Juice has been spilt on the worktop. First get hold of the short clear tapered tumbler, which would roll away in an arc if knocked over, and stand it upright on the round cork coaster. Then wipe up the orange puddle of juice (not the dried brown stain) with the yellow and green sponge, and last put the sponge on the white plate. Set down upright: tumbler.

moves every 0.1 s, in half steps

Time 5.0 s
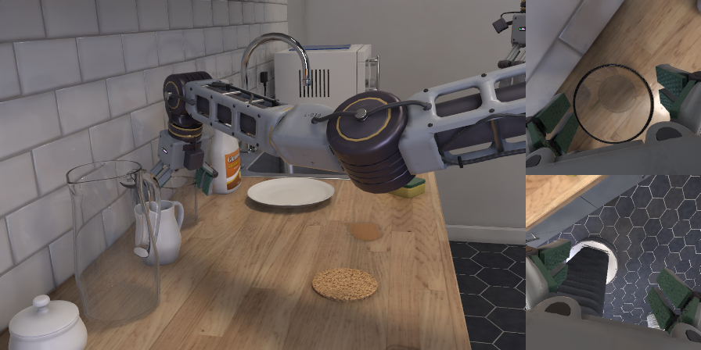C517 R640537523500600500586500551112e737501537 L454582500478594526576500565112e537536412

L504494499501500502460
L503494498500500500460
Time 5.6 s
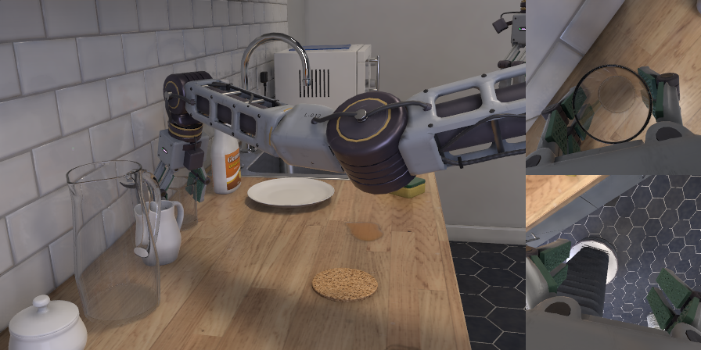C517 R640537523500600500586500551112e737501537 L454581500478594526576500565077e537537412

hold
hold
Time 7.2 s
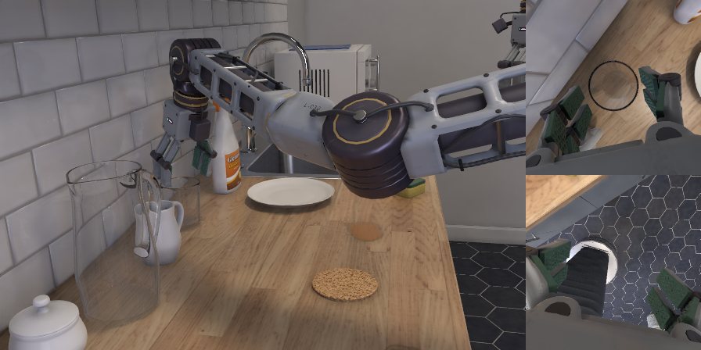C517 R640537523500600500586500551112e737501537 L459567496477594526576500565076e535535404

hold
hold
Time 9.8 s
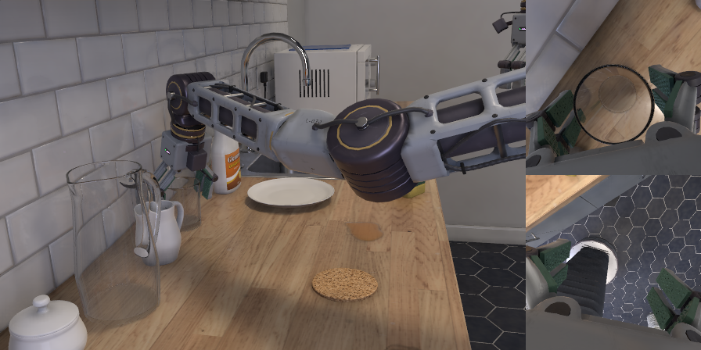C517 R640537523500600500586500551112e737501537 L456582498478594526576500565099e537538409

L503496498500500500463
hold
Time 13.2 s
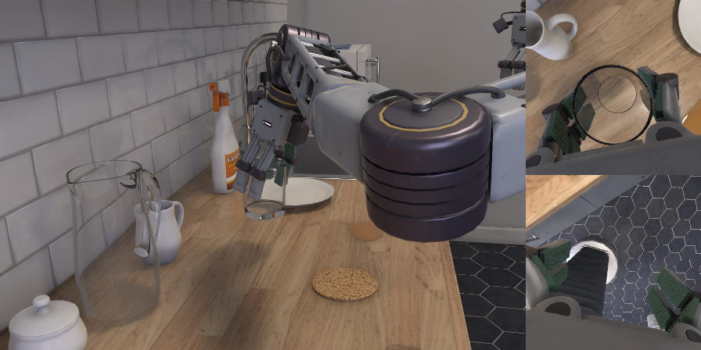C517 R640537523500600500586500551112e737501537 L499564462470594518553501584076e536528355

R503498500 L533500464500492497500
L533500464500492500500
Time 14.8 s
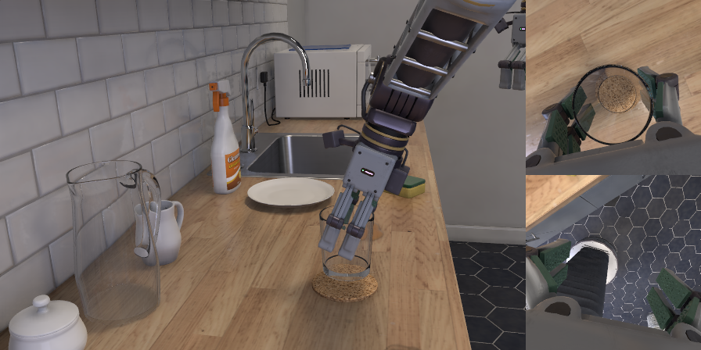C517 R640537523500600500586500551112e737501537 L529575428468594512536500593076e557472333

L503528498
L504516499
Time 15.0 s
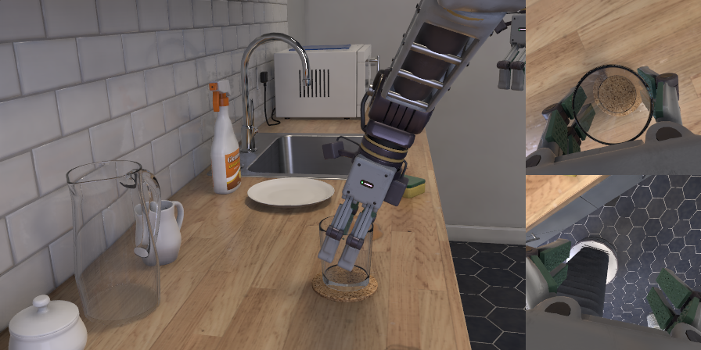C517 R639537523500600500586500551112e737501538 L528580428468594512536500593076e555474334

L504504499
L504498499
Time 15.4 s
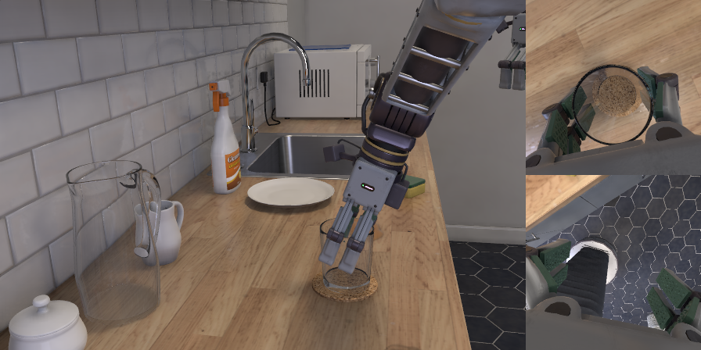C517 R640537523500600500586500551112e737501537 L529580428468594512536500593076e554475334

L502498499500500500535
hold
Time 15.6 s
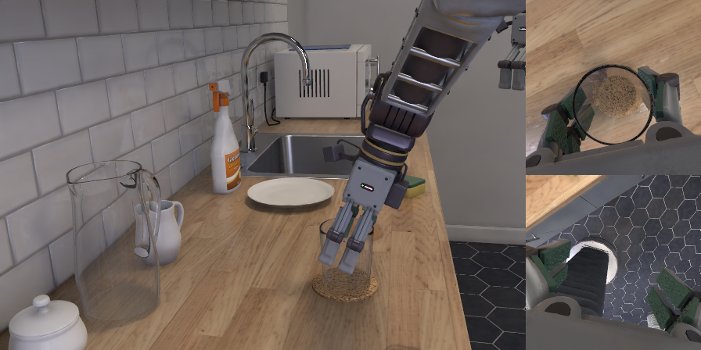C517 R640537523500600500586500551112e737501537 L529580428468594512536500593077e554475334

hold
L504496499
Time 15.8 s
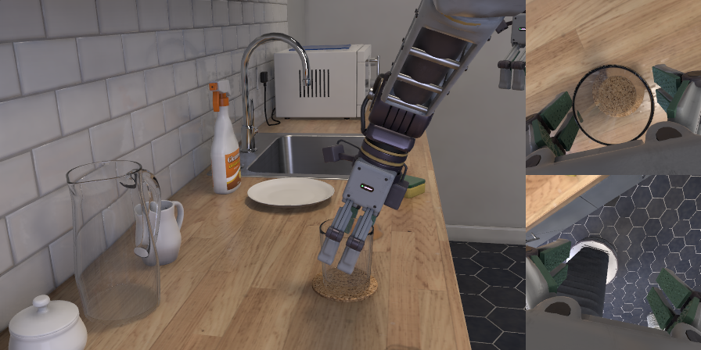C517 R640537523500600500586500551112e737501537 L528581428468594512536500593111e554475334

hold
hold
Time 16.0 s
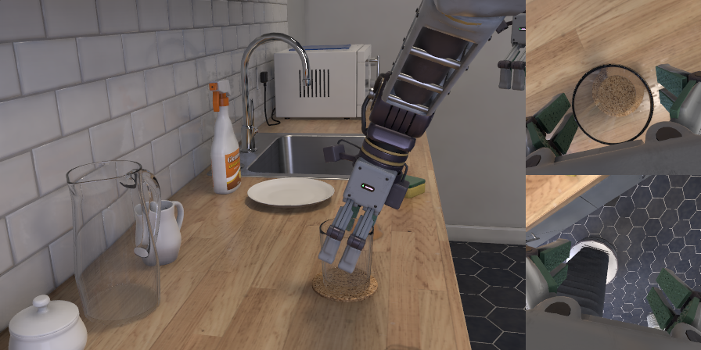C517 R640537523500600500586500551112e737501537 L529580428468594512536500593112e554475334

hold
hold
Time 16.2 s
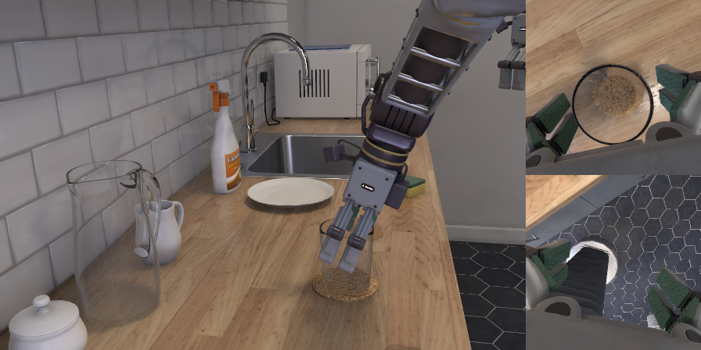C517 R640537523500600500586500551112e737501537 L529580428468594512536500593112e554475334

hold
hold
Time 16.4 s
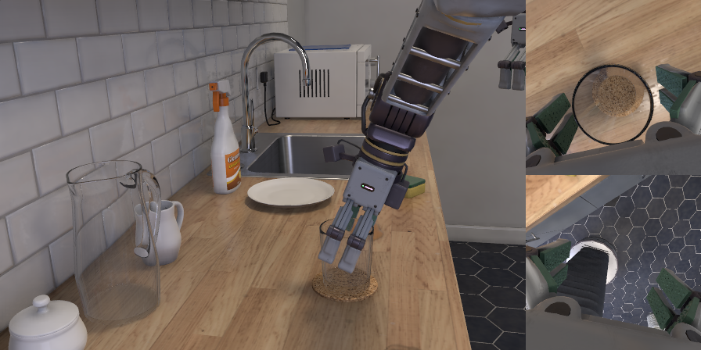C517 R640537523500600500586500551112e737501537 L529580428468594512536500593112e554475334

hold
L506486498
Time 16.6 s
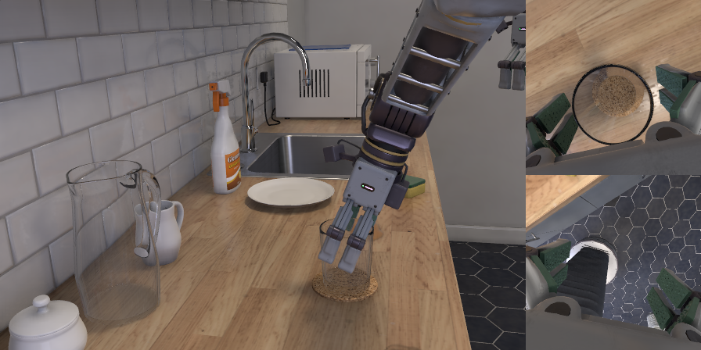C517 R640537523500600500586500551112e737501538 L529580428468594512536500593112e554475334

L508472497
L513450494
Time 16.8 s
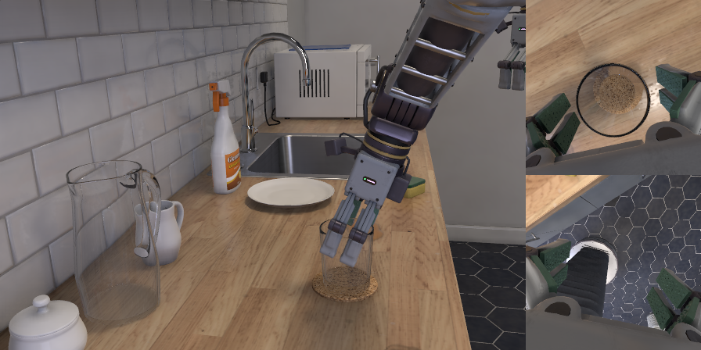C517 R640537523500600500586500551112e737501538 L530577428468594512536500593112e556473334

L519428495
L522426503499502498500
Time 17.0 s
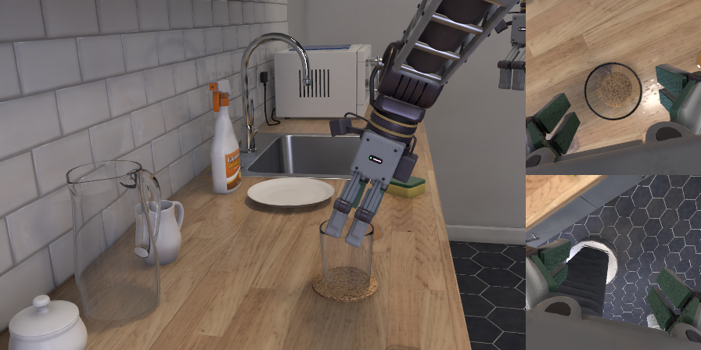C517 R640537523500600500586500551112e737501537 L531571427468594512536500593112e560469331

L525438516498504497500
L527462540496508495500
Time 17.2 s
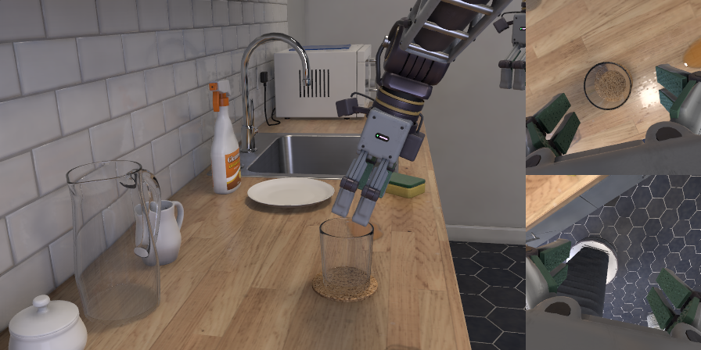C517 R640537523500600500586500551112e737501537 L534563430469594512538501592112e562469330

L530484563495510494500
L526496564498508494500
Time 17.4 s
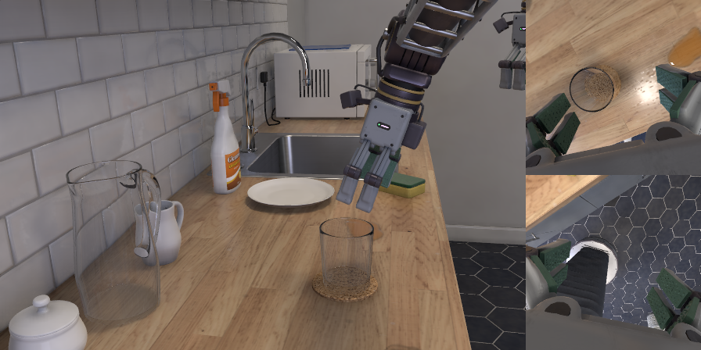C517 R640537523500600500586500551112e737501537 L538562437472595511542501591112e555474334

L521498549499506496500
L520498541498506497500
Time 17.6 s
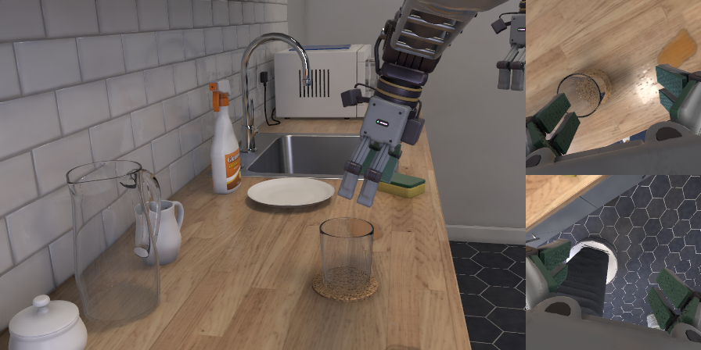C517 R639537523500600500586500551112e737501538 L539562441474596511543501590112e549480337

L520498538499506498500
L519500536499506498500
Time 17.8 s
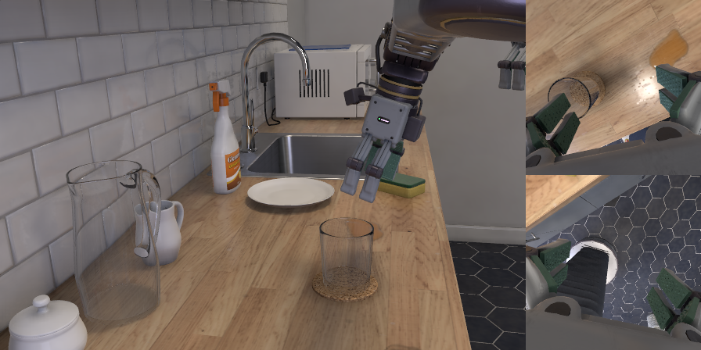C517 R640537523500600500586500551112e737501538 L541562447475596511546502589112e544488341

L517500530499506498500
L512500524
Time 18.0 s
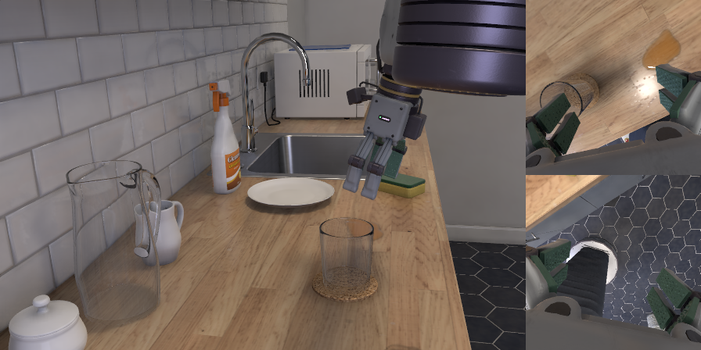C517 R640537523500600500586500551112e737501537 L543563450476596511548502588112e540499344

L508498517499502498500
L508498514
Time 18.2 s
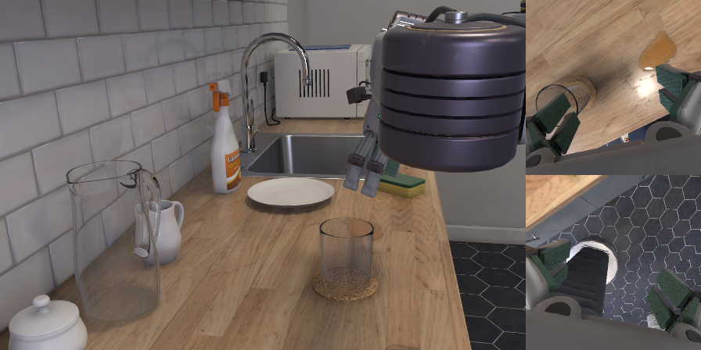C517 R640537523500600500586500551112e737501537 L543563452477597511548502588112e537512347

L511498514500502500500
L512498516500502500500
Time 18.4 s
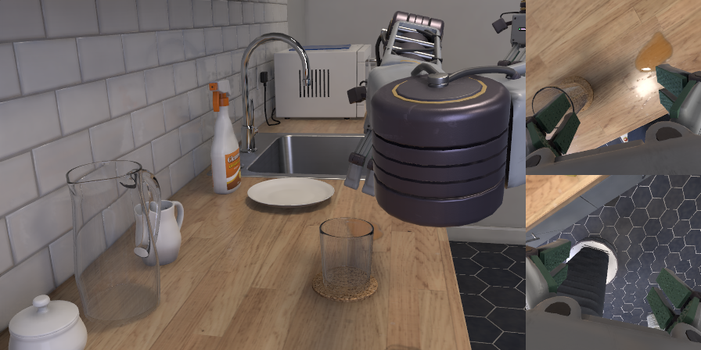C517 R640537523500600500586500551112e737501538 L544563454478597511549502587112e537523350

L511498517499502498500
L512498518499504498500
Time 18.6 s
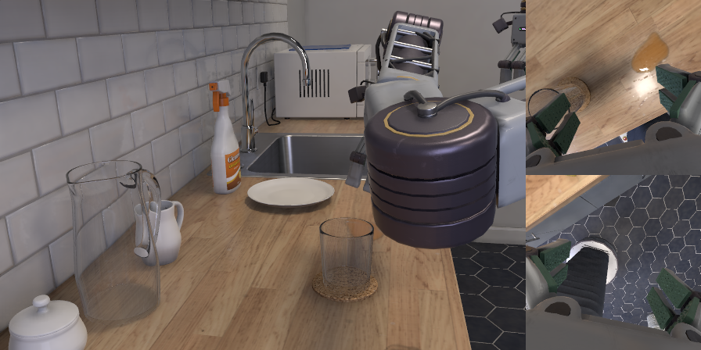C517 R640537523500600500586500551112e737501537 L545563456479597510550502587112e536529354

L509498518
L509500518499502498500
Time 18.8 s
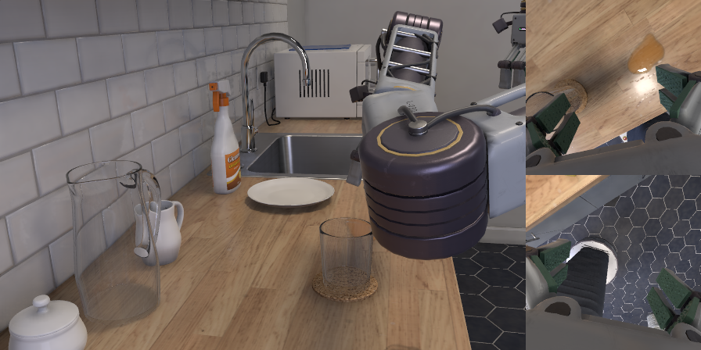C517 R640537523500600500586500551112e737501537 L546563458479597510551502586112e536533357

L517500535498504497500
L525500557498508497500
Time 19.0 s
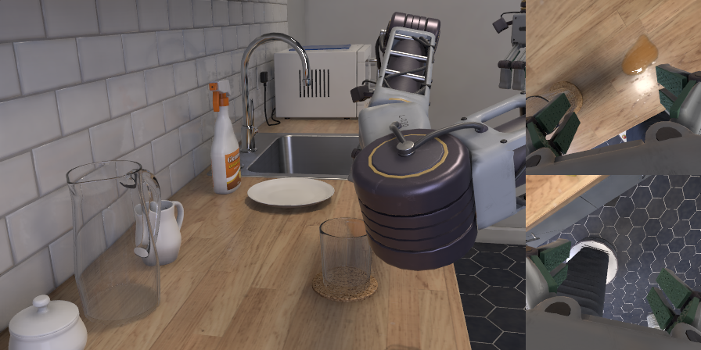C517 R640537523500600500586500551112e737501537 L548563463481598510553502585112e536538363

L531500570498510497500
L535502579496510495500
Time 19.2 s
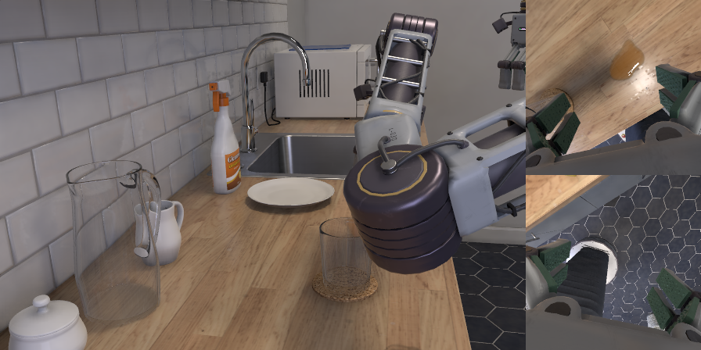C517 R640537523500600500586500551112e737501537 L551564472483598509556502583112e536545374

L539502587495512494500
L541502593495514494500e510516612
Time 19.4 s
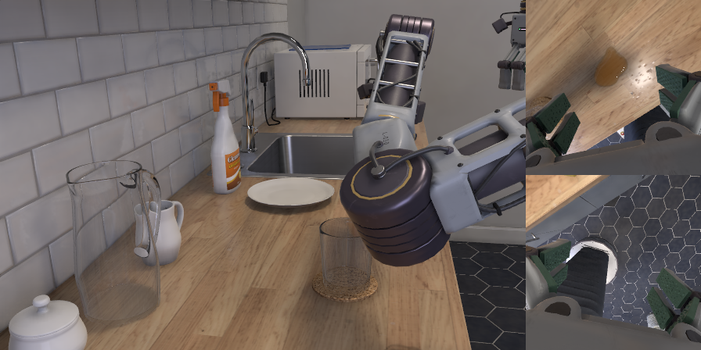C517 R640537523500600500586500551112e737501538 L554564479485599507559503581112e538550387

L542502592497512492500e511498604
L542502592497512492500e511486597
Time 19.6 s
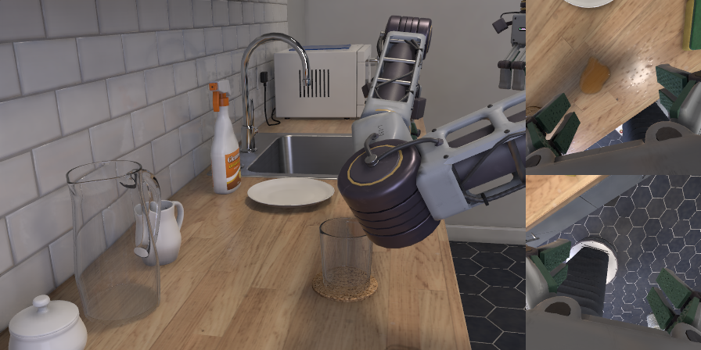C517 R640537523500600500586500551112e737501538 L558565490488599506563503578112e539549399

L542502594498514494500e507466592
L540502596498514494500e505450586
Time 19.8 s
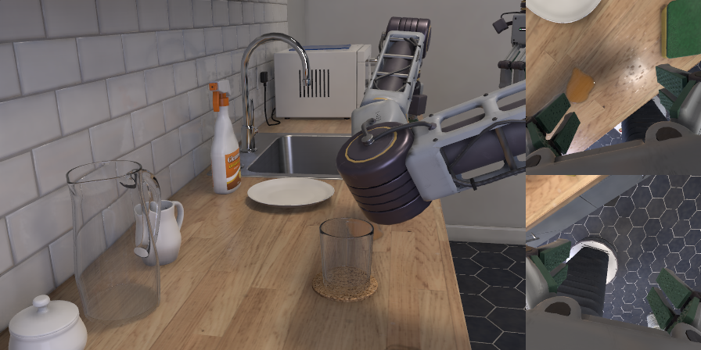C517 R640537523500600500586500551112e737501537 L563566500491599504567503574112e540546409

L539500594498512491500e508440583
L540504591498512491500e514438581
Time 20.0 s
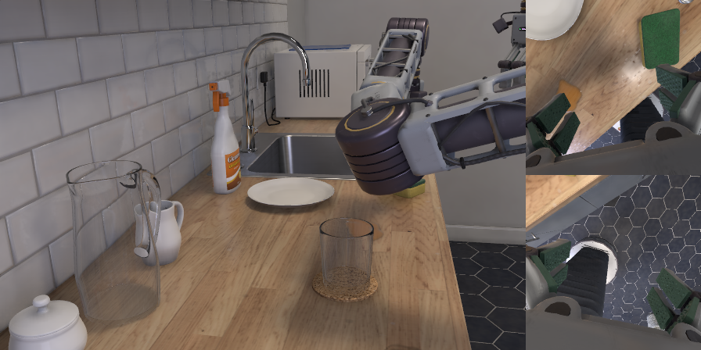C517 R640537523500600500586500551112e737501537 L568566514494600502571503570112e541539419

L540512591498512491500e524448581
L536526587498510491500
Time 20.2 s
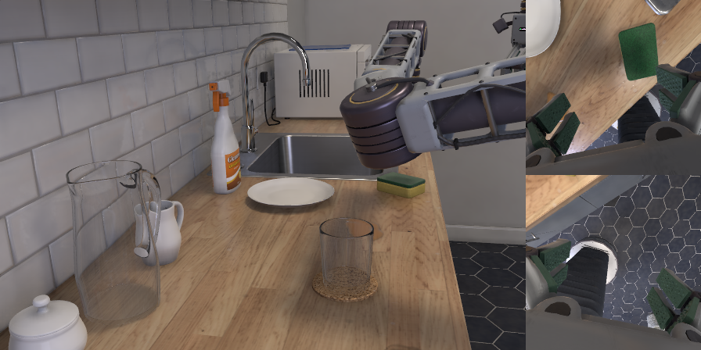C517 R640537523500600500586500551112e737501537 L572567522496600500574502567112e543533428

L531540577499510493500
L525546560
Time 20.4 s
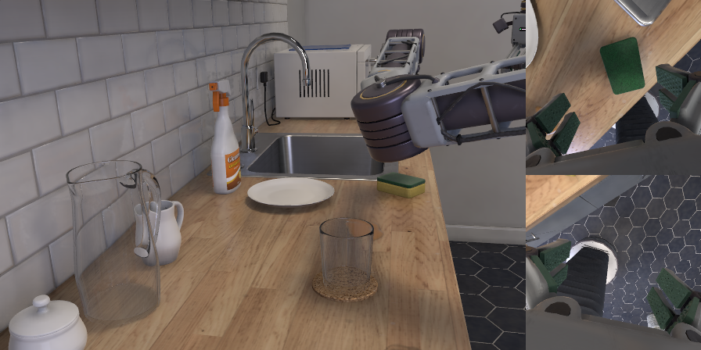C517 R640537523500600500586500551112e737501537 L576573532499600499577501564112e549533436

L515544542
L510536523
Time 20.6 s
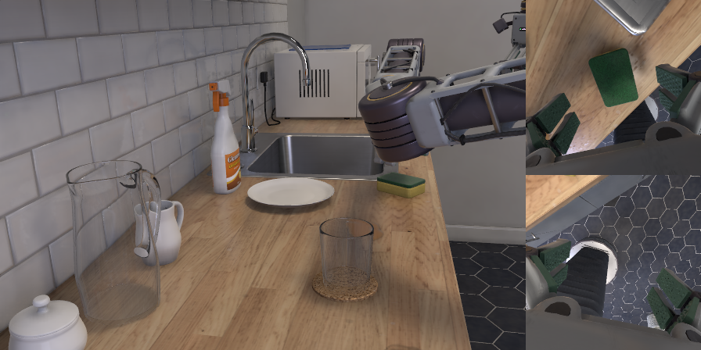C517 R640537524500600500586500551112e737501537 L578578537499600499577501564112e552535440

L506522511
L500510503
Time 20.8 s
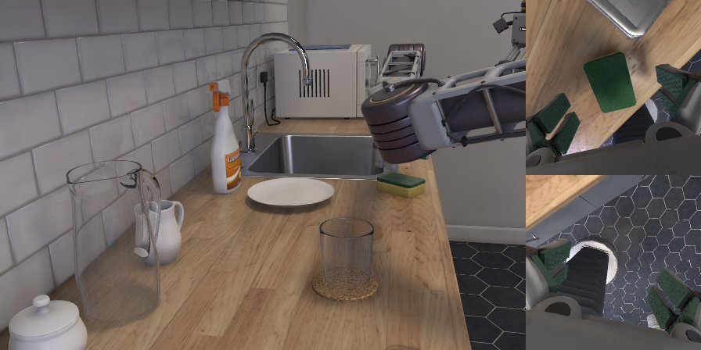C517 R640537523500600500586500551112e737501537 L578580538499600500577501564112e553536441

L499502498502500499500
hold
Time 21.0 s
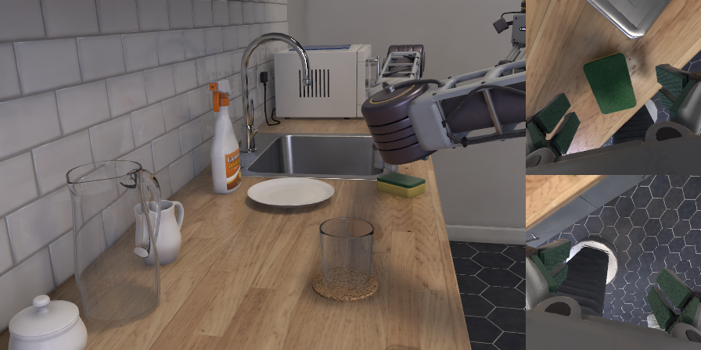C517 R640537523500600500586500551112e737501537 L578580538500600500577500564112e553536441

L500498497
hold
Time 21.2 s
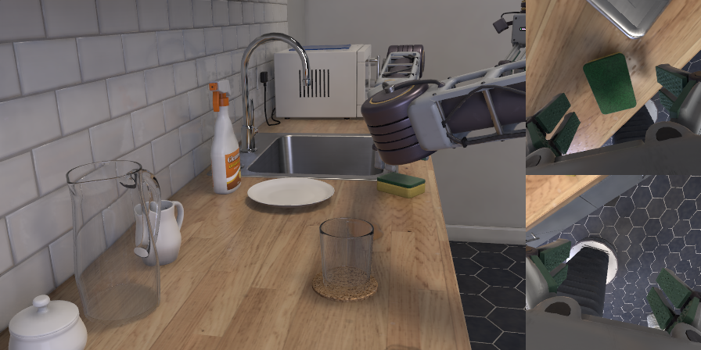C517 R640537523500600500586500551112e737501537 L578580538500600500577500564112e553536440

hold
hold
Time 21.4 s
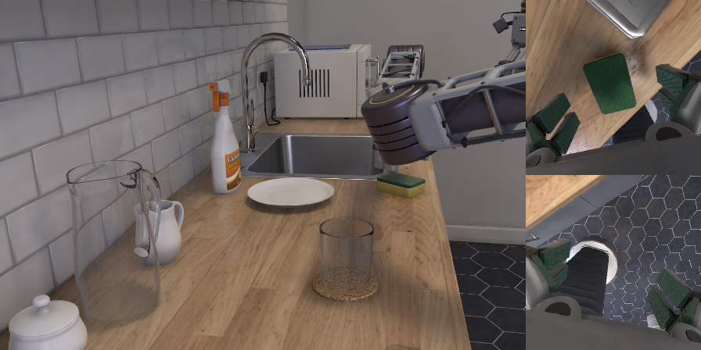C517 R640537523500600500586500551112e737501537 L578580538500600500577500564112e553536440

L499498496
hold
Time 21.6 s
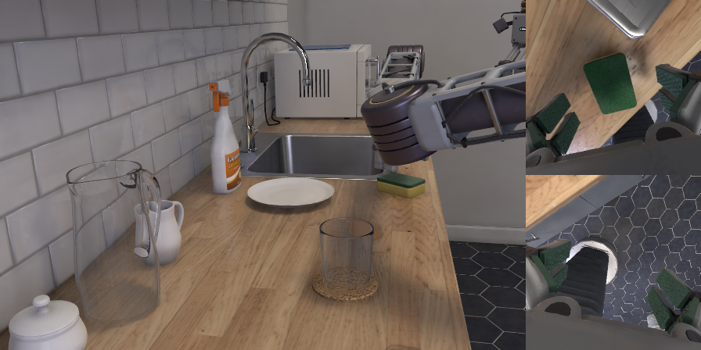C517 R640537523500600500586500551112e737501537 L578580537500600500577500564112e553536440

hold
hold
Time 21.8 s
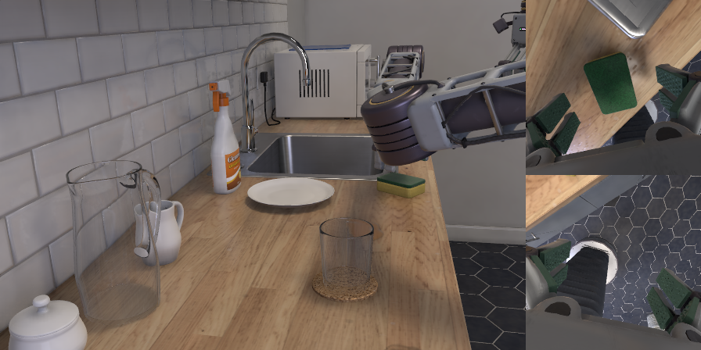C517 R640537523500600500586500551112e737501537 L578580537500600500577500564112e553536440

L500506497500500500484
L500518497
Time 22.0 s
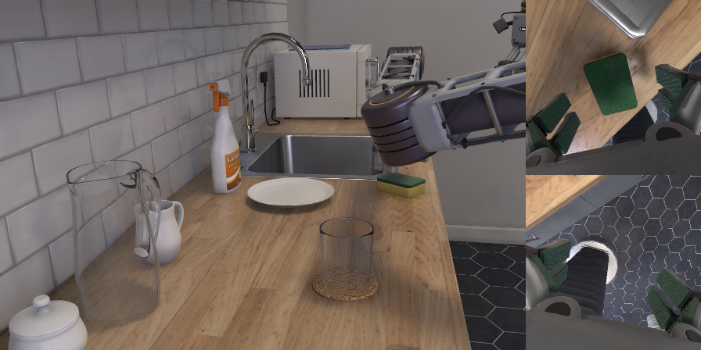C517 R640537523500600500586500551112e737501537 L578582537500600500577500564106e553536440

L500532497
L500538497
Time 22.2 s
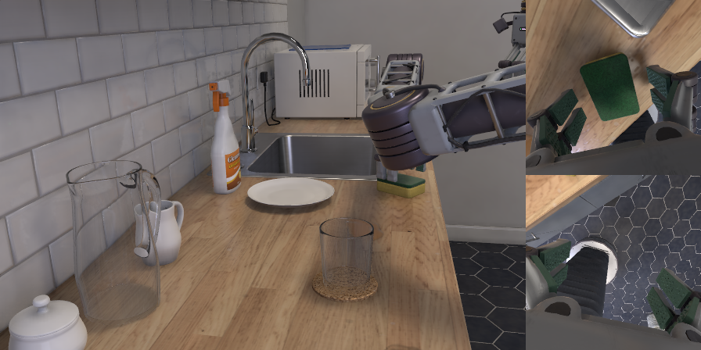C517 R640537523500600500586500551112e737501537 L578585537500600500577500564096e554538440

L499530496
L499518496
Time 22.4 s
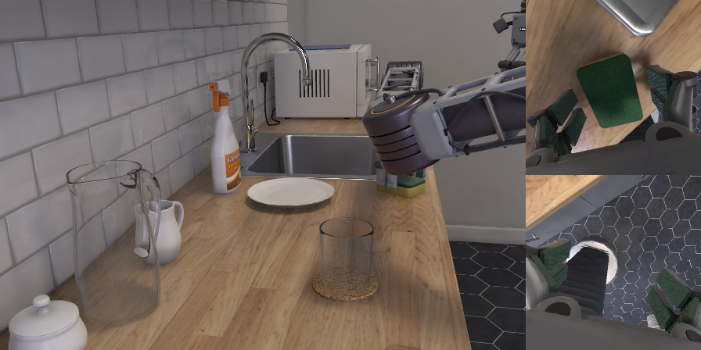C517 R640537523500600500586500551112e737501537 L578589537500600500577500564096e554540439

L499506498
hold
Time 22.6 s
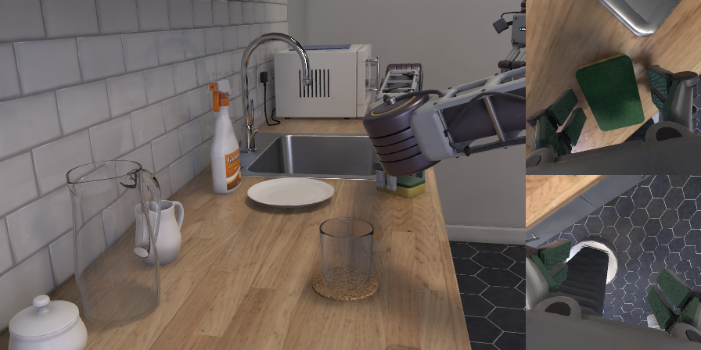C517 R640537523500600500586500551112e737501537 L577590537500600500577500564096e554540439

hold
L502496496500500500460
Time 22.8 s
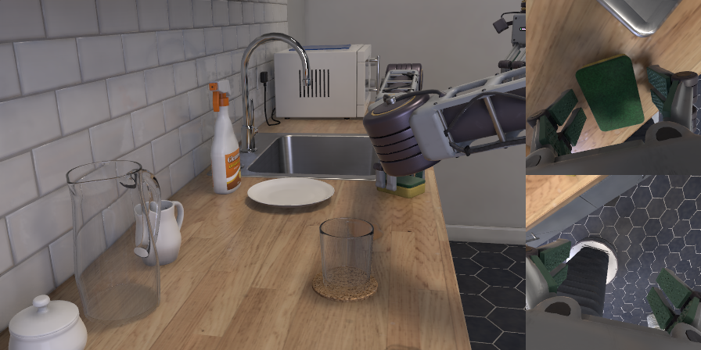C517 R640537523500600500586500551112e737501537 L578590537500600500577500564096e554540439

L500496497500500500460
L500496497500500500460
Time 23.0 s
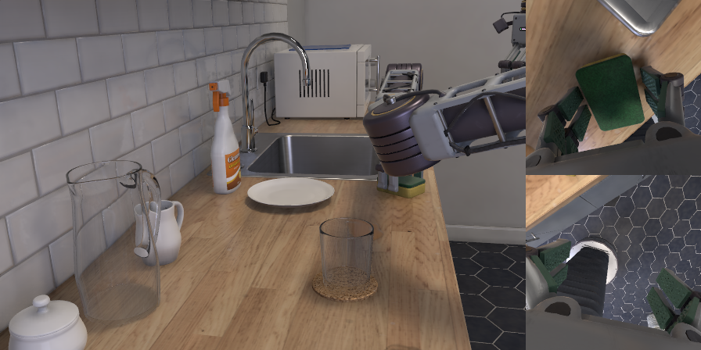C517 R640537523500600500586500551112e737501537 L577590537500600500577500564073e554540439

L502496499500500500467
hold
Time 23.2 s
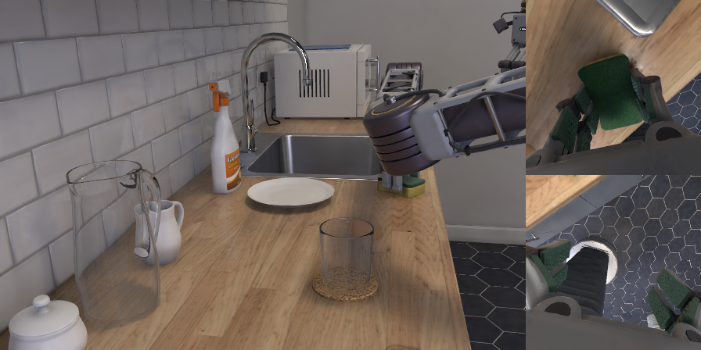C517 R640537523500600500586500551112e737501537 L578590537500600500577500564053e554540439

L500500497
hold
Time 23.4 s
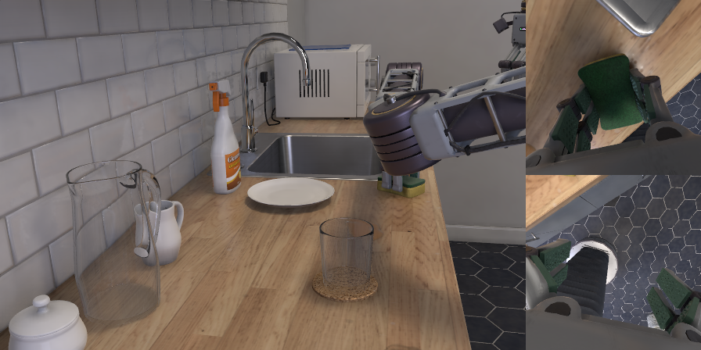C517 R640537523500600500586500551112e737501537 L578590537500600500577500564052e554540439

hold
hold
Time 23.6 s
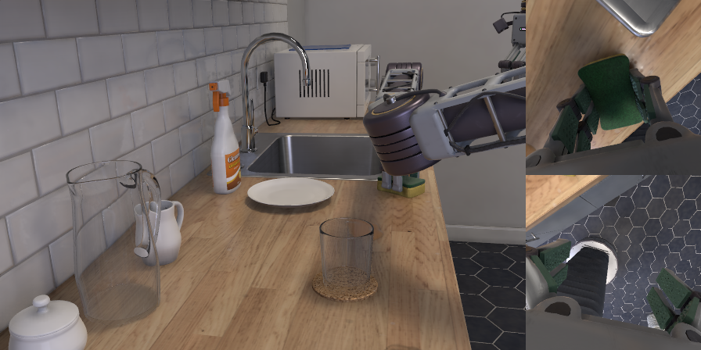C517 R640537523500600500586500551112e737501537 L578590537500600500577500564052e554540439

hold
L500498497
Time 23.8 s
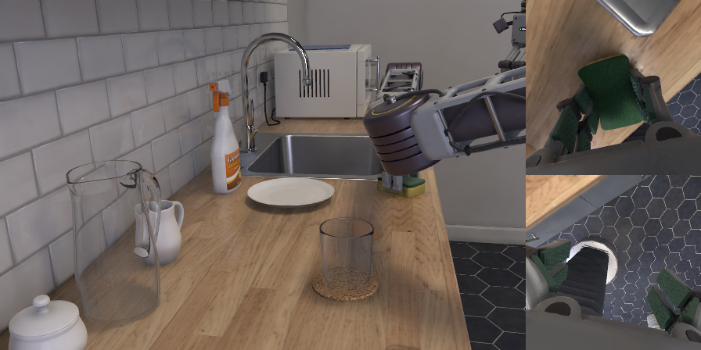C517 R640537523500600500586500551112e737501537 L578590537500600500577500564052e554540439

L500486497
L501470494e496484501
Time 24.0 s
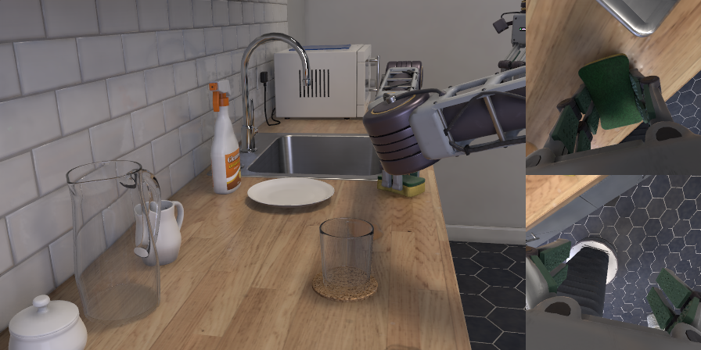C517 R640537523500600500586500551112e737501537 L577589537500600500577500564052e554540439

L494454487
L488448479
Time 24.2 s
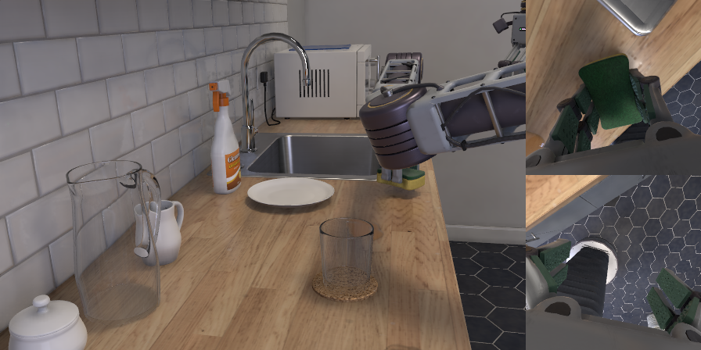C517 R640537523500600500586500551112e737501537 L577583536500600500577500564052e552537439

L490458477
L492476483
